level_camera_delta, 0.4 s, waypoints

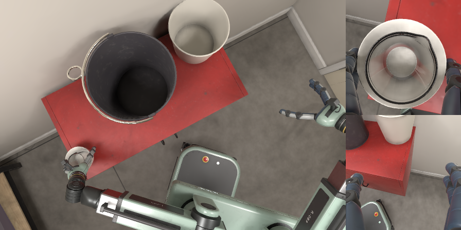R 459 814 103, -51 65 55, 73 0 68, 126, tips 0 -75 146, 12 74 147, -12 74 147. L -401 1071 -147, -27 90 35, 79 0 62, 126, tips 0 75 146, 12 -73 147, -12 -73 147. Camera 2025, 2 100 5, 100 -2 0

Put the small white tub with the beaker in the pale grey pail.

R500500500500500500500 L500500500500500500488t500495500i500508500m500513500
